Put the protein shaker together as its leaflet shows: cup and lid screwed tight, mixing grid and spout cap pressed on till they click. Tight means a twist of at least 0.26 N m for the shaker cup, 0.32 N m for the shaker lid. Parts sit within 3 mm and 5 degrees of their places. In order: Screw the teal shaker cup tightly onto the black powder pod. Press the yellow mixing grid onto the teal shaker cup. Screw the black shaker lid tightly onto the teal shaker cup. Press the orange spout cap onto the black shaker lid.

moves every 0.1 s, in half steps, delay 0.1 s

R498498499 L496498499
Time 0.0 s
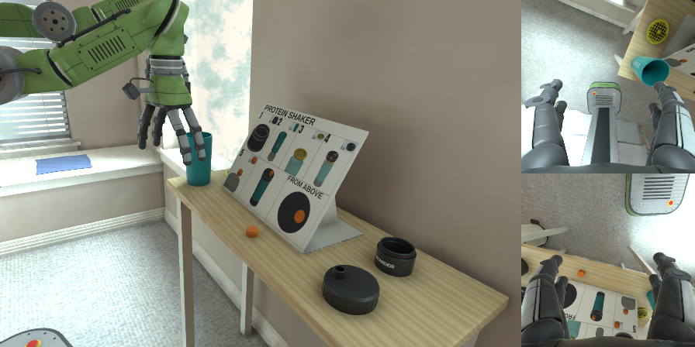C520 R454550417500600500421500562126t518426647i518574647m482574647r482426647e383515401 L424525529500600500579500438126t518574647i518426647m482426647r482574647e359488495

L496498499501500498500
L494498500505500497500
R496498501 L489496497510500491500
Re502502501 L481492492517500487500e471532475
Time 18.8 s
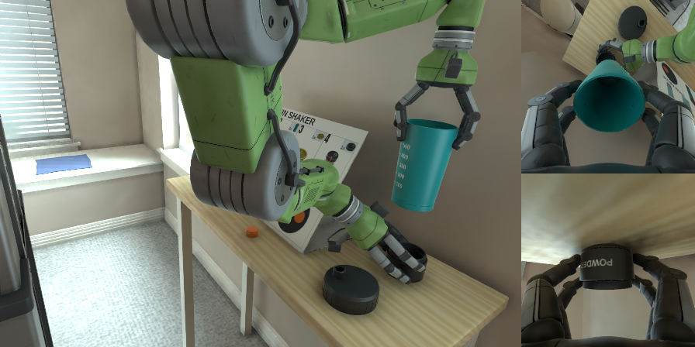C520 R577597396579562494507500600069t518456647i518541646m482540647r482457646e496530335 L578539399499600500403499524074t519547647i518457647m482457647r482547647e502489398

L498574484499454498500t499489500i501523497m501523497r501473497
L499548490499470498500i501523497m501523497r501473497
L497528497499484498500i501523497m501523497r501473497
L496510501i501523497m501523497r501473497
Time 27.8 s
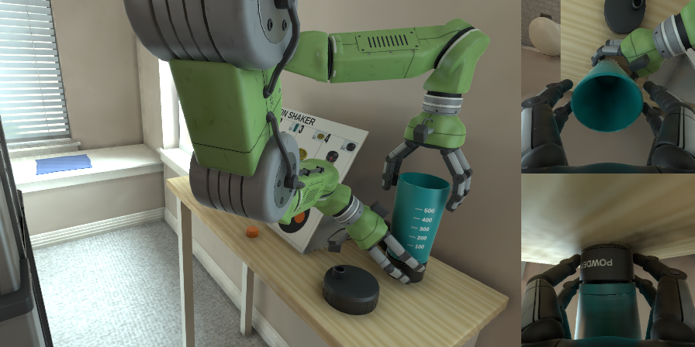C520 R577597396578562494508500600069t518456647i518541646m482540647r482457647e496530334 L578558396500600500429500570101t519559647i518441647m482442646r482558647e500495397

Lt500489500i500512500m500512500r500489500
Lt500492500i500512500m500511500r500489500
Lt500496500i500505500m500505500r500496500
Lt500496500i500499500m500499500r500496500
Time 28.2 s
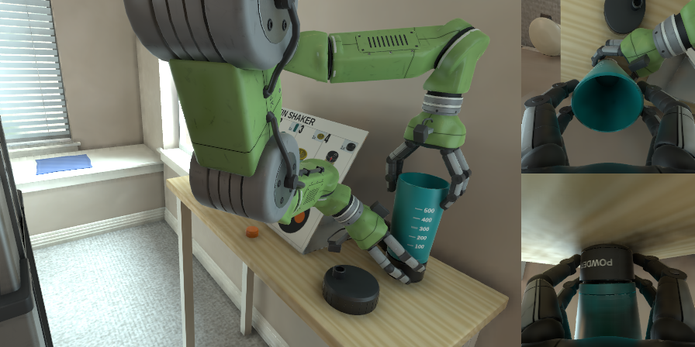C520 R577597396578562494508500600069t518456647i518541646m482540647r482457646e496530334 L578558395500600500429500570078t519547647i518453647m482453646r482547647e500495397

L498498501500510500500t500505500i500504500m500505500r500496500
L498500501500528500500t500501500i500511500m500511500r500490500
L498500501502556499500t500497500i500517499m500517499r500485499
L496500499502582499500
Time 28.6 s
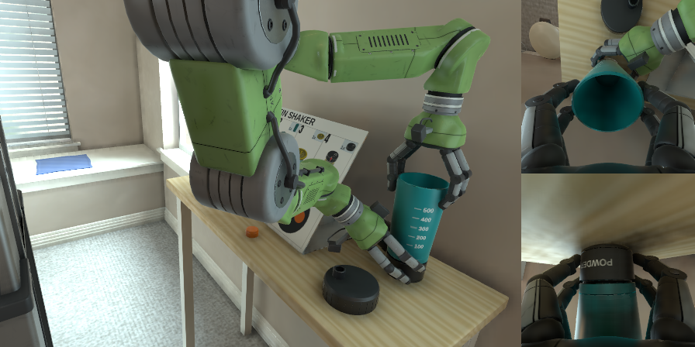C520 R577597396578562494508500600069t518456647i518541646m482540647r482457646e496530334 L578558395500600500439500579078t519549647i518454647m482455647r482546647e501495396

L496500501500600500500
L496500501500610500500
L496500501500614500500
L496500501500614500500
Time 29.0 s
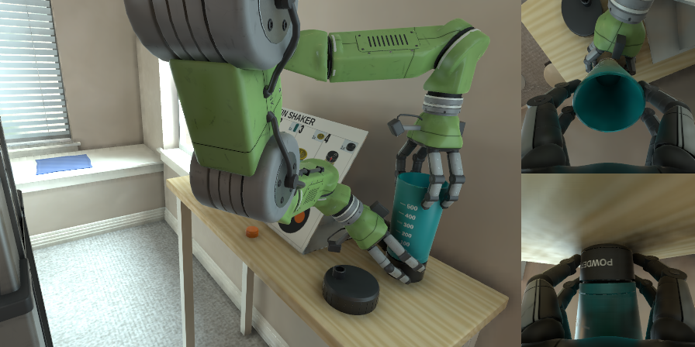C520 R577597396578562494508500600069t518456647i518541646m482540647r482457646e496530335 L578558395500600501508499600077t519548647i518455647m482456646r482546647e500495396

L496498501500612500500
L498498501502612499500
L498500501502614499500
L498498501500614500500
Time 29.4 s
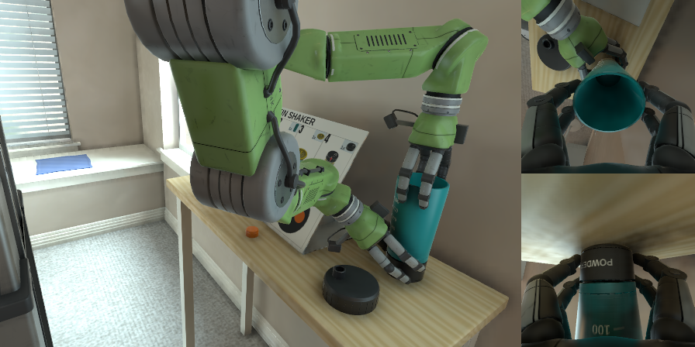C520 R577597396578562494508500600069t518456647i518541646m482540647r482457646e496530335 L578558395501600501578499562077t519548647i518455647m482456646r482546647e500494396

L496498501500614500500
L498498501500612500500i500513499
L498498501502612499500
L498498501502614499500
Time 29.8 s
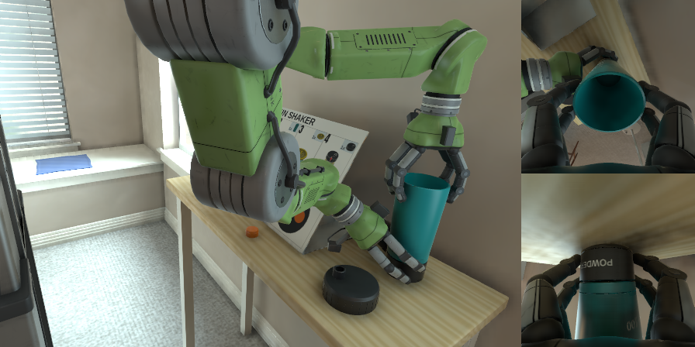C520 R577597396578562494508500600069t518456647i518541646m482540647r482457646e496530335 L578559395501600500599499485077t519548647i518455647m482456646r482546647e500492397

L498498501500614500500
L498498501500614500500
L498498501500614500500
L498498501500614500500
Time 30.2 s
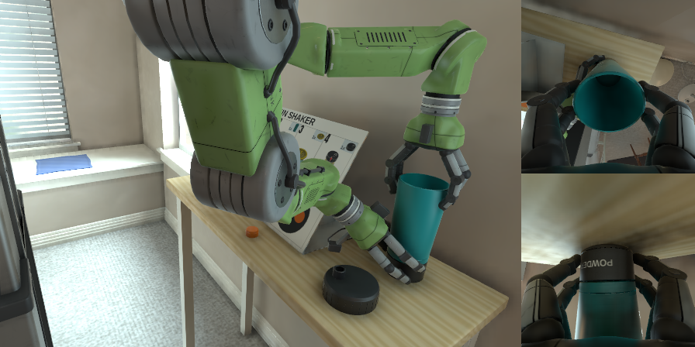C520 R577597396578562494508500600069t518456647i518541646m482540647r482457646e496530335 L578559395501600500556499417077t519548647i518455647m482456646r482546647e500490397

L498498501500608500500
L498498499502602499500
L498498499502580499500
L496498499500554500500
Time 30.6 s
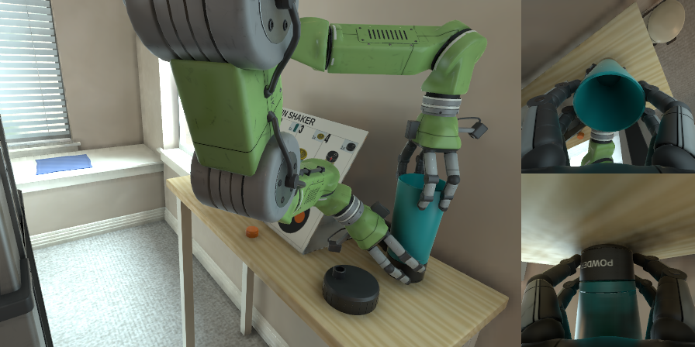C520 R577597395578562494509499600069t518456647i518541646m482540647r482457646e496530335 L578559395500600500485500401076t519548647i518455647m482456647r482547647e500488397

L496498501500528500500
hold
L498498501
R498500501499496498500
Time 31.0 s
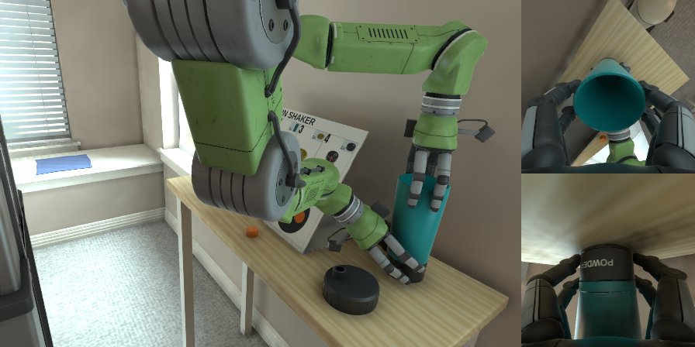C520 R577597395578562493510499600069t519456647i518541646m482540647r482457646e496530335 L578559395500600499469499405076t519548647i518455647m482456647r482547647e500488397

hold
Rt500509500i500480498m500480496r500523497 Lt499497500i500510499m500509499r500488499
Rt500506500i500485499m500486497r500518498 Lt500499500i500503500m500503500r500496500
Rt500503500i500489500m500489498r500514499 L498498501500506500500t500501500i500499500m500499500r500501500
Rt500501500i500492499m500492498r500511499 Lt500501500i500499500r500501500
Rt499500500i500494500m500494499r501509499 Lt500502500i500498500m500498500r500502500
Rt500499500i500495500m500496499r501508500 L496492499t500503500i500498500m500498500r500502500
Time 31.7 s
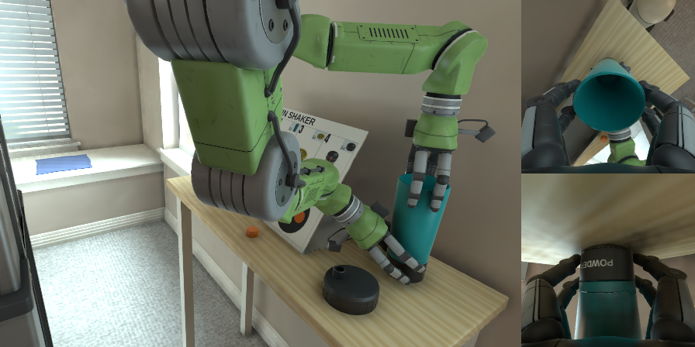C520 R577597396578562493509500600071t519455647i518541647m482541647r482456647e496530335 L578559396500600499468499405080t519550647i518453647m482455647r482549647e501487397

Ri500496500m500497499r501507499 L496484499500500500500t500506500i500493500m500492500r500505500
Rt500499500i500497500r501506500 L496472499499498498500t500509500i500489500m500487500r500510500
Ri500498500m500498500 L492460502500496500500t499506500m500489500r500508500
Rt500499500i500497500 L485440506500486500500
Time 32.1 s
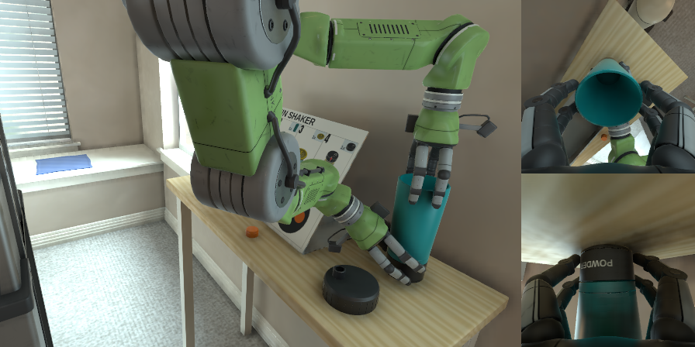C520 R577597396578562494508500600073t518453647i518542647m482541646r482456646e496530334 L577555395501600499468499405096t519557647i518445647m482445647r482556647e499487397

Ri500497500r500505500 L478422510500476500500
Rt500499500 L467410517501462502500
Ri500497500 L457404524501450502500
Rt500499500 L447412536501442502500
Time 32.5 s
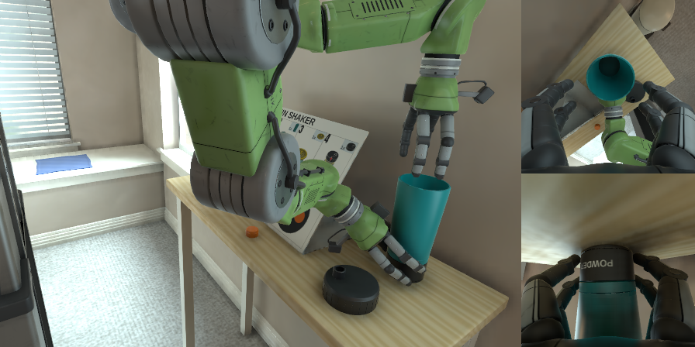C520 R577597396579562494508500600074t518453647i518542647m482542647r482456646e496530334 L573538398501600499489500401100t518558647i518442647m482442647r482558647e494484398

Ri500498500m500498500 L443426552501440502500
L439446568499442504500
L436466581499446504500
L434484596501450504500
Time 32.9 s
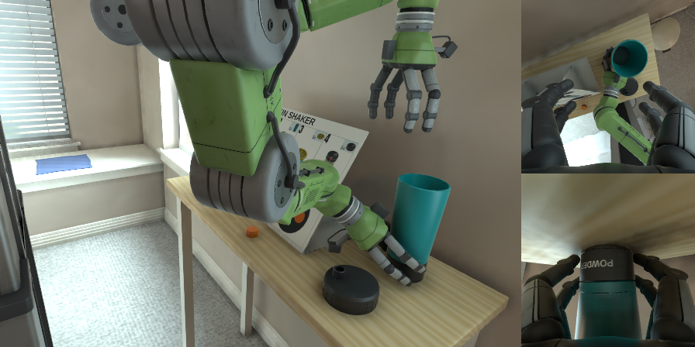C520 R577597395579562494508500600075t518452647i518542647m482542647r482456646e496530334 L561524410502600499530499405100t518558647i518442647m482442647r482558647e485483404

L434498604501454502500
Re501498502 L431504609501454502500e457496540
L431506609501456504500e458492538
L431506609501456504500e464496538
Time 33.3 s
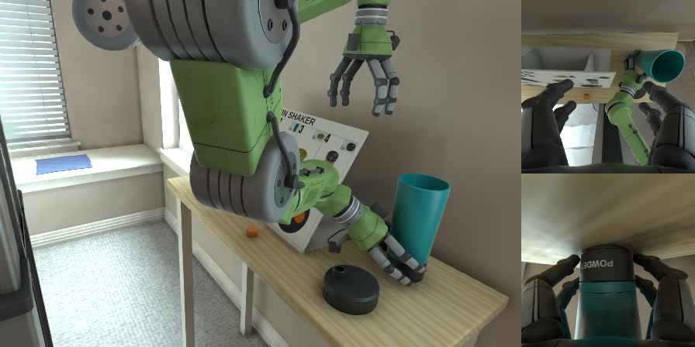C520 R577597396579562494508500600075t518452647i518542647m482542647r482456646e496530335 L548523432502600500560499420100t518558647i518442647m482442647r482558647e475483412

R498500499 L433506608501456502500
L433506608501456502500
L433504608501456502500
L433506606501456502500
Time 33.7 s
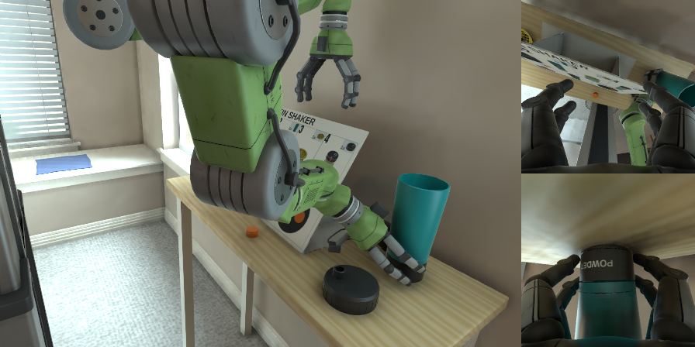C520 R577597396579561494508500600075t518452647i518542647m482542647r482456646e496530335 L535525455501600499582499443100t518558647i518442647m482442647r482558647e469484420

L435504606502456501500
L435504606502456501500
L434504604500458500500
L435504606500458500500
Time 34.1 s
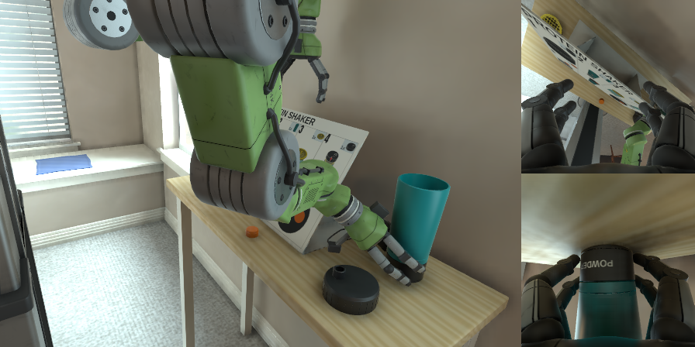C520 R577597396579561494508500600075t518452647i518542647m482542647r482456646e496530335 L521526478500600499596499472100t518558647i518442647m482442647r482558647e465485430

L435504606502456501500
L435502606502456501500
L434502604502458499500
L434504604502458499500
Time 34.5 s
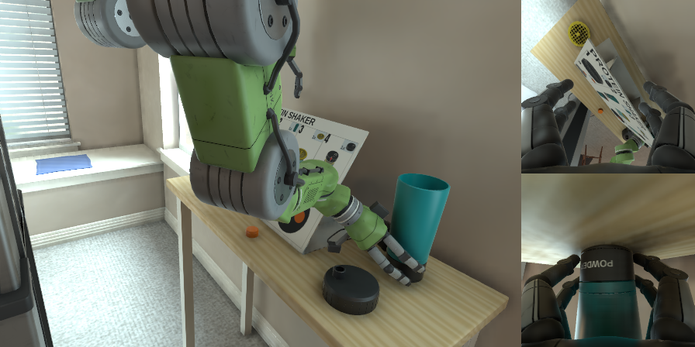C520 R577597396579561494508500600075t518452647i518542647m482542647r482456646e496530335 L508527501500600499600500503100t518558647i518442647m482442647r482558647e463484443

L435508600502458501500
L442518587502462501500
L450534569504468499500
L460558545504478499500
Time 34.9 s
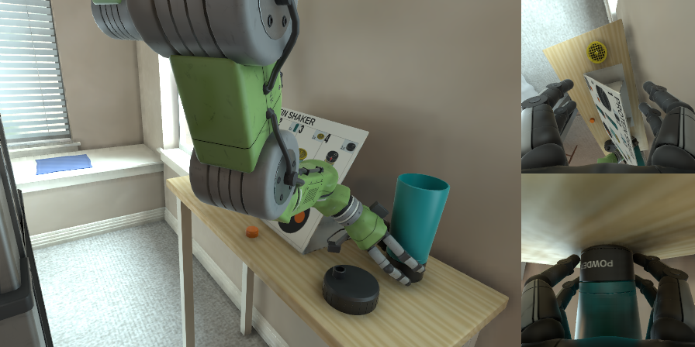C520 R577597396579561494508500600075t518452647i518542647m482542647r482456646e496530335 L495530521500600498595500532100t518558647i518442647m482442647r482558647e460483455

L469578523504486499500
L480598501502492501500
L486614485
L488622478
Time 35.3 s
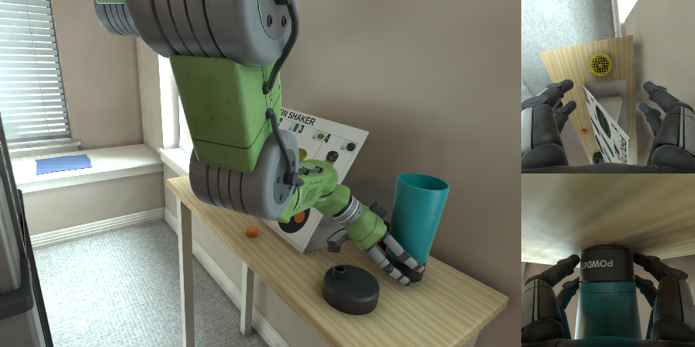C520 R577597396579561494508500600075t518452647i518542647m482542647r482456647e496530335 L489548526500600499591501541100t518558647i518442647m482442647r482558647e457493456

L488624476
L488618476
L490612478
L493594481
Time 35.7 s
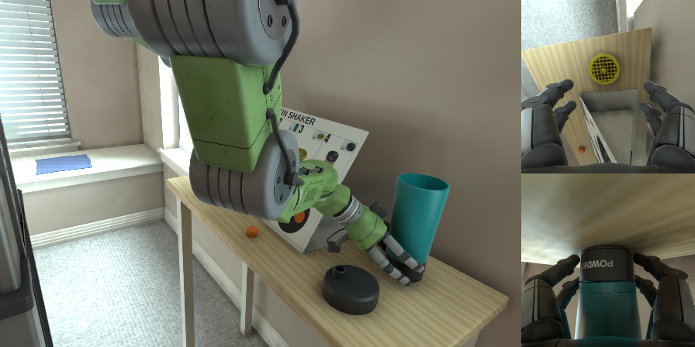C520 R577597396579561494508500600075t518452647i518542647m482542647r482456647e496530335 L486574522500600499591501541100t518558647i518442647m482442647r482558647e455503452

L496574485
L497550488
L500528492
L501510496
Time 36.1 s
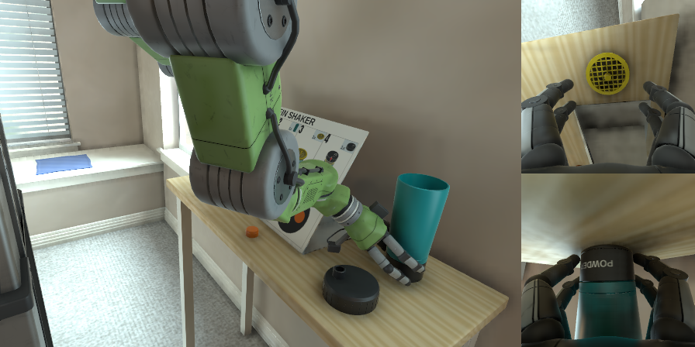C520 R577597396579561494508500600075t518452647i518542647m482542647r482456646e496530335 L484588520500600499591501541100t518558647i518442647m482442647r482558647e455505452

L501502496
hold
hold
hold
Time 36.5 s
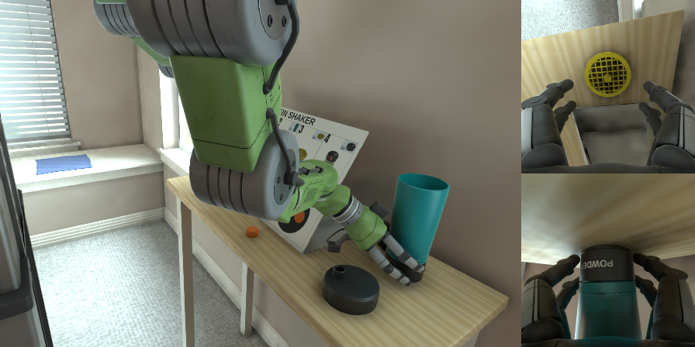C520 R577597396579561494508500600075t518452647i518542647m482542647r482456647e496530335 L485589520500600500591500541100t518558647i518442647m482442647r482558647e455505452

hold
L501496496
L500496494
hold
L501498496
hold
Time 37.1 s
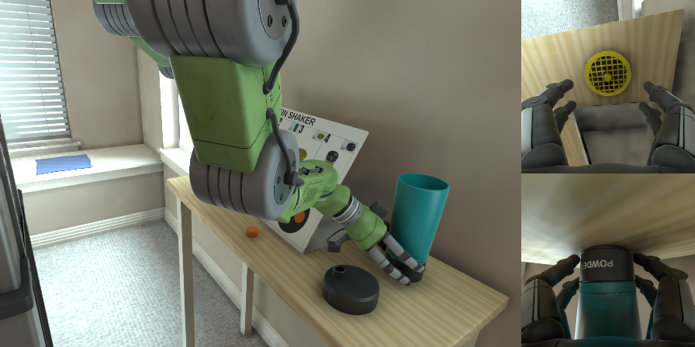C520 R577597396579561494508500600075t518452647i518543647m482542647r482456647e496530335 L485589520500600500591500541100t518558647i518442647m482442647r482558647e455506451

hold
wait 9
Lt500493500i500505500m500505500r500495500
L499502496t500488500i500511500m500511500r500490500
L497506497t500488500i500512500m500512500r500489500
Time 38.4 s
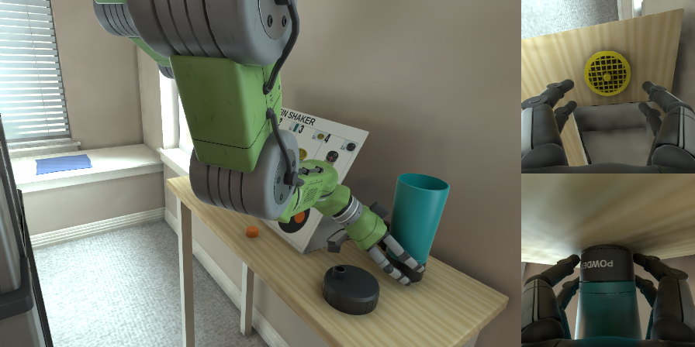C520 R577597396579561494508500600075t518452647i518543647m482542647r482456647e496530335 L485589520500600500591500541090t518552647i518446647m482446647r482554647e455506451

L498510499i500512500m500512500r500489500
L498510499t500497500i500512500m500512500r500489500
L498510499502500499500t500497500i500512500m500512500r500488500
L499510496t500495500i500512500m500512500r500488500
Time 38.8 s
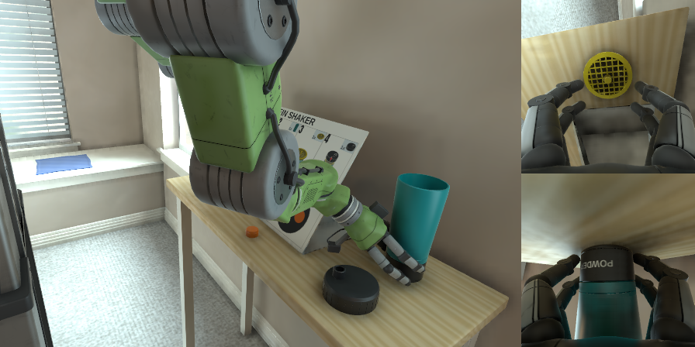C520 R577597396579561494508500600075t518452647i518542647m482542647r482456646e496530335 L485592520500600500591500541068t518545647i518461647m482461647r482540647e455506452

L499510496t500493500i500512500m500512500r500488500
L499508498t500491500i500512500m500512500r500488500
L499510496t500488500i500505500m500505500r500495500
L499512496t500488500i500505500m500505500r500494500
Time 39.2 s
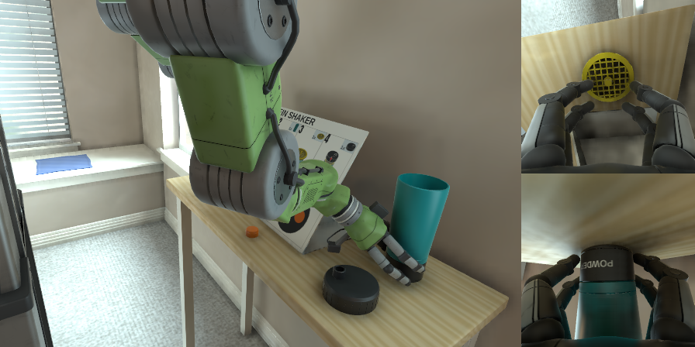C520 R577597396579561494508500600075t518452647i518543647m482542647r482456647e496530335 L485594520500600500591500541045t518534647i518474647m482473647r482528647e455505453

L499514496t500497499i500505499m500505499r500494499
L499512498t500488496i500522493m500522493r500477493
L499506498t500496500i500501500m500501500r500499500
L499502496t500488497i500511496m500511496r500488496
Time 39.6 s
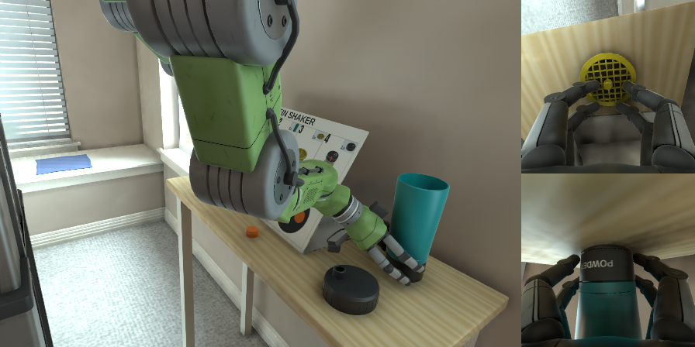C520 R577597396579561494508500600075t518452647i518543647m482542647r482456646e496530335 L485597520500600500591500541020t518523645i518486643m482486643r482514644e456505454

Lt500501502i500489503m500490503r500510503
Lt500502501i500492502
hold
hold
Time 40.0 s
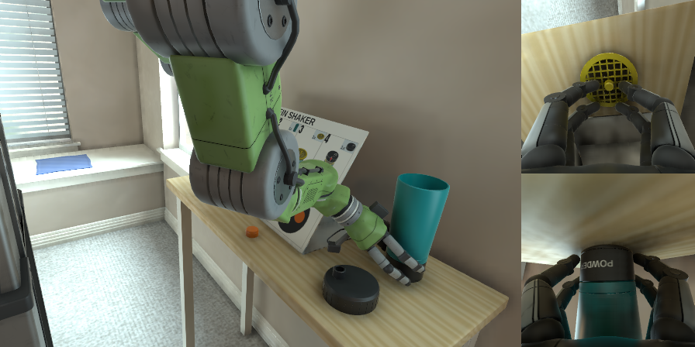C520 R577597396579561494508500600075t518452647i518543647m482542647r482456647e496530335 L485598520500600500591500541030t518523646i518477646m482478646r482522646e456505454

hold
Lr500502500
hold
Lr500502500
hold
hold
Lm500499500r500500501
hold
hold
hold
hold
Lr500500499
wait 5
Lm500500501r500500501
hold
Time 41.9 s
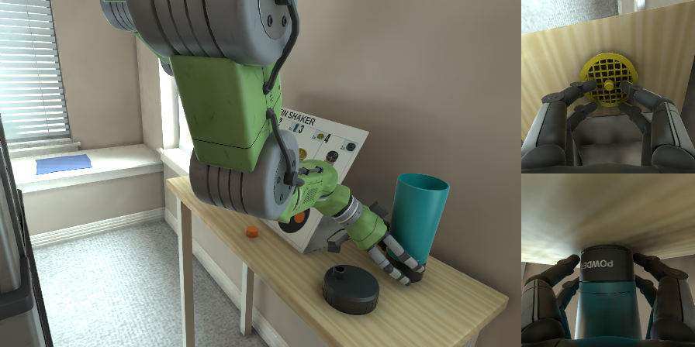C520 R577597396579561494508500600075t518452647i518543647m482542647r482456647e496530335 L485597520500600500591500541031t518524646i518476646m482476647r482524647e456505454

hold
Lt500496500i500504500m500504500r500496500
L501498498i500505500m500506500r500494500
Lt500495500
Lt500496500i500505500m500506500r500495500
Lt500496500i500505500m500506500r500494500
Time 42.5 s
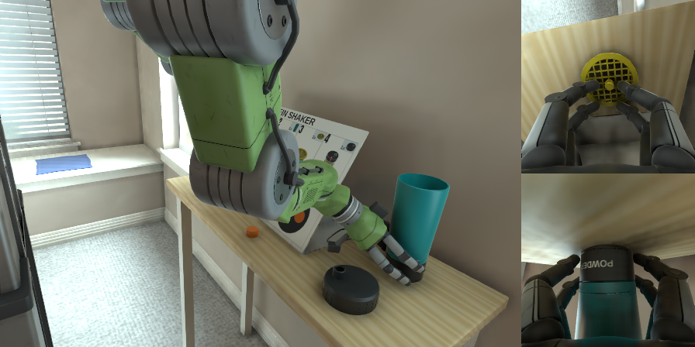C520 R577597396579561494508500600075t518452647i518543647m482542647r482456647e496530335 L485597520500600500591500541022t518519646i518480646m482481647r482519647e456504454

Lt500496500i500505500m500506500
Lt500496500i500505500m500506500r500494500
Lt500495500i500505500m500506500r500495500
Lt500495500i500505500
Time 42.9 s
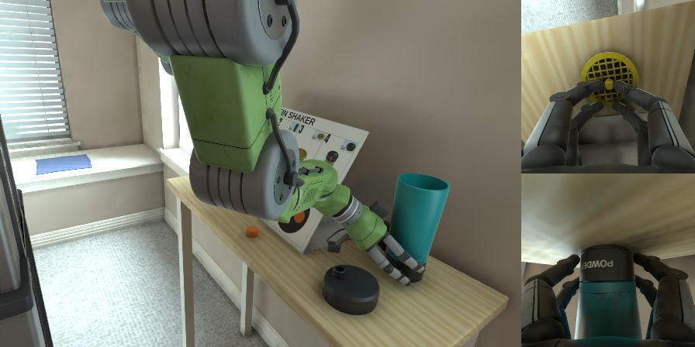C520 R577597396579561494508500600075t518452647i518543647m482542647r482456647e496530335 L485597520500600500591500541012t518514646i518486647m482487647r482513647e456504454

Lt500498499i500504498m500504498r500496498
L499494496t500492496i500512494m500511494r500488494
L497484495t500487493i500520490m500519490r500481490
L492466494t500485492i500521489m500518490r500482490
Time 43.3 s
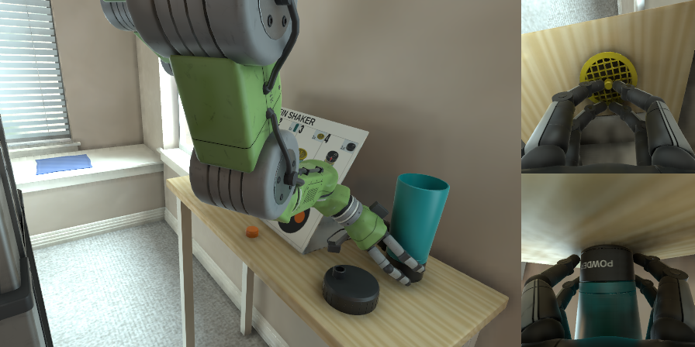C520 R577597396579561494508500600075t518452647i518543647m482542647r482456647e496530335 L485597520500600500591500541008t518513646i518488646m482494644r482506644e455505453

L485448491t500485493i500521490m500517491r500483491
L476426488
L467408484
L458394482
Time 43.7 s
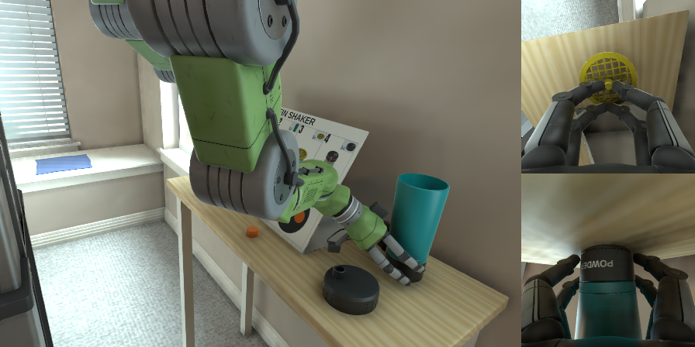C520 R577597396579561494508500600075t518452647i518543647m482542647r482456647e496530335 L481585518500600501591499540007t518512646i518488646m482495644r482505644e451509446

L455388479
L461392471498504501500
L475402461498510501500
L498420445496520501500
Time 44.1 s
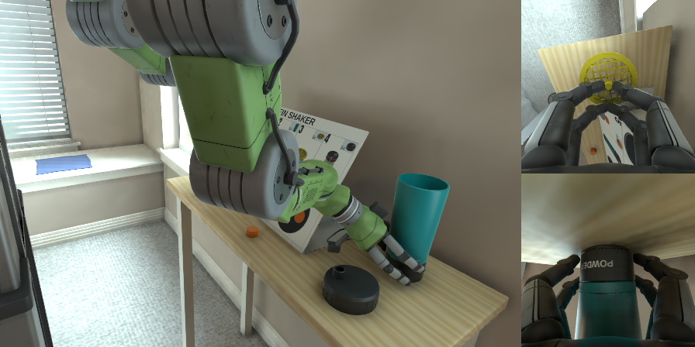C520 R577597396579561494508500600075t518452647i518543647m482542647r482456647e496530335 L473563513501600502592498539007t518512646i518489646m482495644r482505644e446508439

L519436429497530503500
L541452413499540502500
L557464402498546501500
L566470396496550501500
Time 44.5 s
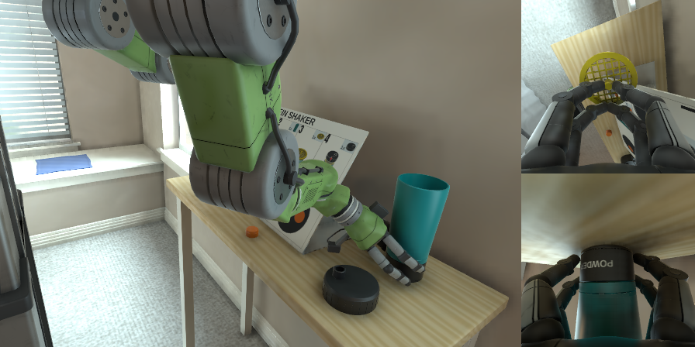C520 R577597396579561494508500600075t518452647i518543647m482542647r482456647e496530335 L478550498501600502599499516007t518512646i518489646m482495644r482505644e446506427

L570472395496552501500
L569474393498552501500
L569474393498552501500
L569474393498552501500
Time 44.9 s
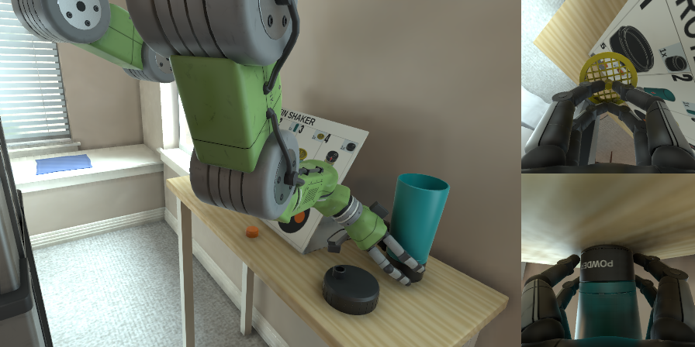C520 R577597396579561494508500600075t518452647i518543647m482542647r482456647e496530335 L492545477501600501598500480007t518512646i518489646m482495644r482505644e446503416

L569474393498552501500
L569474393498552501500
L569474393498552501500
L569474393498552501500
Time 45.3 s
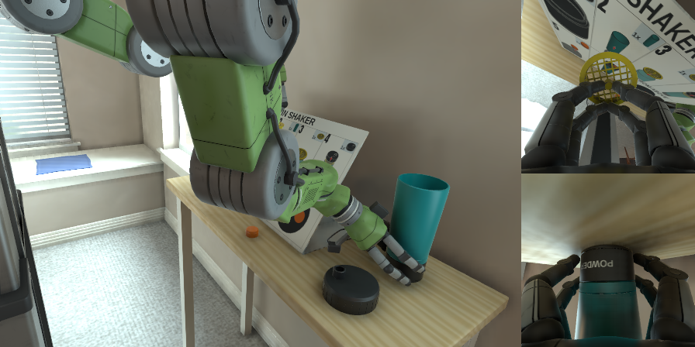C520 R577597396579561494508500600075t518452647i518543647m482542647r482456647e496530335 L506539455500600501584501445007t518512646i518489646m482495644r482505644e448499409

L569474393498552499500
L569472393498552499500
L567474394498552501500
L570476397498550501500
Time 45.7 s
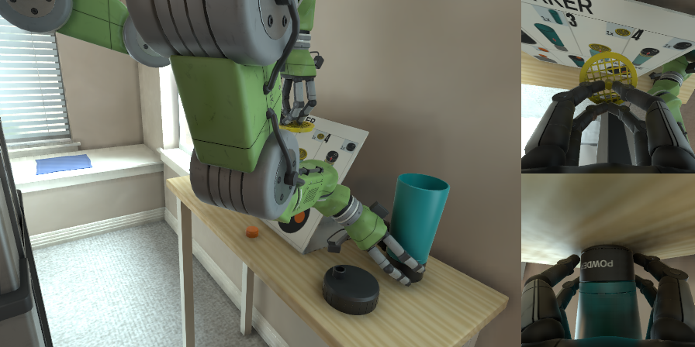C520 R577597396579561494508500600075t518452647i518543647m482542647r482456647e496530335 L521534433500600501558501418007t518512646i518489646m482495644r482505644e453494406

L573482398499546498500
L579492405499538498500
L583504414498530499500
L592516424498518499500
